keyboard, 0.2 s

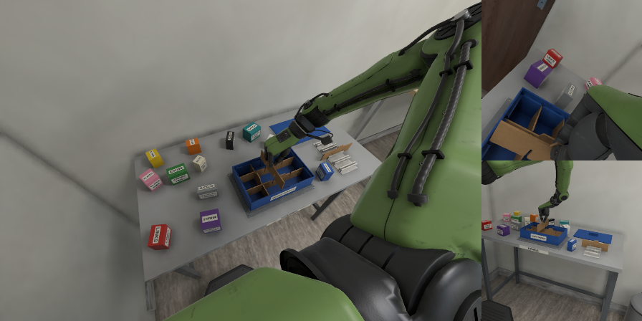R 114 501 375, -8 100 -2, -95 -8 -29, 0, tips 15 39 124, 17 52 126, 6 44 63, -10 43 56. Base. Head -25 52. Camera 632, 0 79 61, 100 0 0

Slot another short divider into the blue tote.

> a1 f5
